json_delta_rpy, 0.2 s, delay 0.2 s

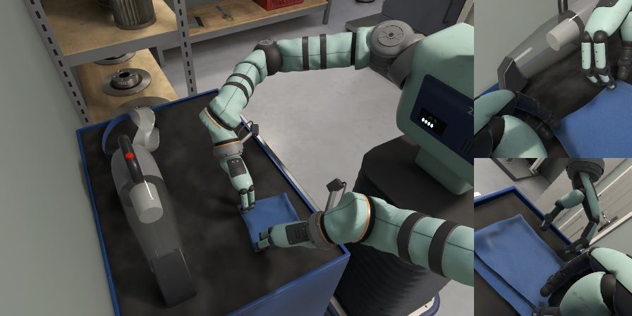R 528 -114 25, 1 14 -99, 14 98 14, 11, tips 13 27 105, 18 52 105, 4 51 105. L 513 4 31, -3 -35 -94, -96 27 -7, 38, tips 13 -14 104, 18 -65 106, 3 -64 106. Camera 724 286 632, -29 -64 -72, -90 44 -3

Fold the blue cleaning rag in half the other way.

{"right": {"position": {"x": 0.1, "y": -0.3, "z": -5.2}}}
